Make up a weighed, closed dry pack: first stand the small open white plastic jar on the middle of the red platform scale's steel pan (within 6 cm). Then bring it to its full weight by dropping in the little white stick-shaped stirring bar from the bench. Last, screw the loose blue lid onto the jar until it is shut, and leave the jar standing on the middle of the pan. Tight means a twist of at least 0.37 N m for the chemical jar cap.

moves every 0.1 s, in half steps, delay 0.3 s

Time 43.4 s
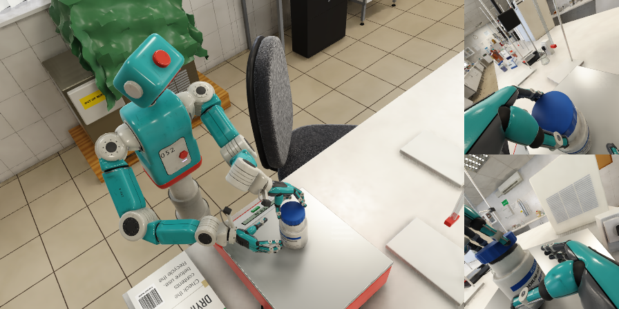C546 R492702369590514542543500410063t510492581i514569582m503570583r492570580l481569568e402701385 L505689374518592466410502457056t510502582i515434583m504438583r494472537l485473533e474684425

hold
hold
hold
hold
hold
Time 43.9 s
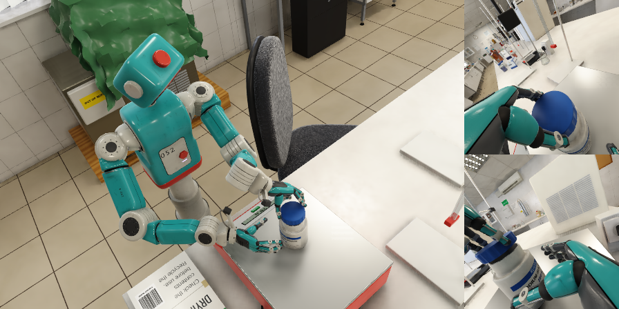C546 R492702369590514542543500410063t510492581i514569582m503570583r492570580l481569568e402701385 L505689374518592466410502457056t510502582i515434583m504438583r494472537l485473533e474684425

hold
hold
L500502504
L501506503
L501508503e505498503
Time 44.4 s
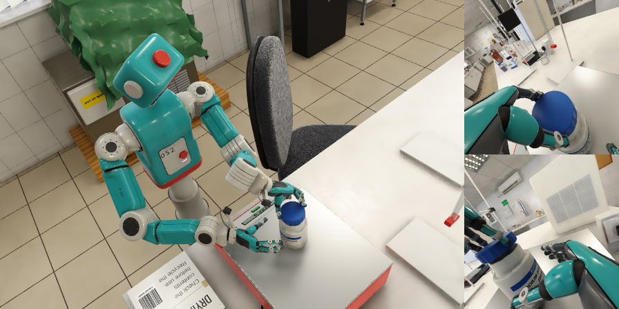C546 R492702369590514542543500410063t510492581i514569582m503570583r492570580l481569568e402701385 L505689374518592466410502457056t510502582i515434583m504438583r494472537l485473533e474684425

L498510503e507498504
L498510506e505500503
L498512503t499491501i501501500
L498512503
L498496503
